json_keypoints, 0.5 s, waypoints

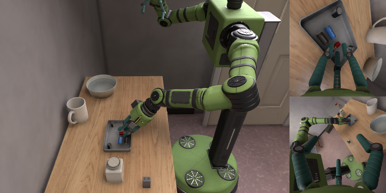R 393 -48 376, 12 88 -45, 98 -19 -11, 102. L 530 367 28, 64 1 -77, 77 0 64, 26. Camera 447 985 715, 0 -77 -63, -100 1 0
{"right": {"points": [378.2, -154.1, 429.9, 333.4, -36.5, 382.1, 452.4, -59.6, 369.1]}, "left": {"points": [452.8, 366.3, 119.5, 547.6, 367.1, 42.5, 512.5, 367.0, 12.9]}}

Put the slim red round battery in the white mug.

{"right": {"points": [378.1, -153.9, 429.9, 333.3, -36.3, 382.1, 452.3, -59.5, 369.2]}, "left": {"points": [452.5, 367.2, 119.3, 541.4, 367.0, 37.3, 518.6, 367.2, 18.0]}}
